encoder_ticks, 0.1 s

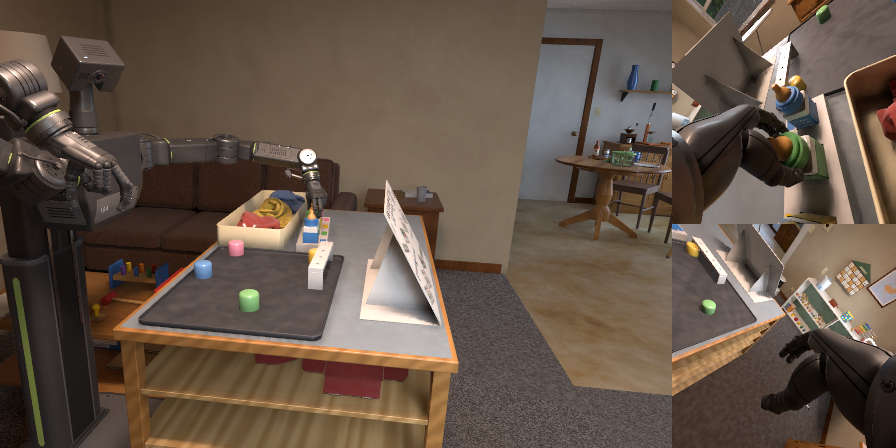R joints 30 127 -24 101 138 -60 -26, 385 -473 333, 0 0 -100, 96 29 0, 56, tips 13 5 105, 20 74 105, 5 74 105, -9 34 55, -18 33 50. L joints 92 55 -101 50 132 -69 -73, 596 414 103, 0 0 -100, -52 85 0, 45, tips 12 -9 105, 20 -67 105, 5 -66 105, -8 -34 48, -18 -35 43. Torso joints 669. Base. Camera 839 -1155 521, -10 96 -27, 99 11 4
2392,3489,1769,3203,3613,1370,1757,56,13,5,105,20,74,105,5,74,105,-9,34,55,-18,33,50,3090,2677,897,2618,3555,1262,1216,45,12,-9,105,20,-67,105,5,-66,105,-8,-34,48,-18,-35,43,669,0,0,2048

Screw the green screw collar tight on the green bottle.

2393,3488,1768,3203,3613,1371,1757,56,13,5,105,20,73,105,5,74,105,-9,34,55,-17,33,50,3164,2776,809,2848,3393,1498,1640,47,12,-9,105,20,-69,105,5,-67,105,-9,-34,48,-18,-34,44,670,0,0,2048
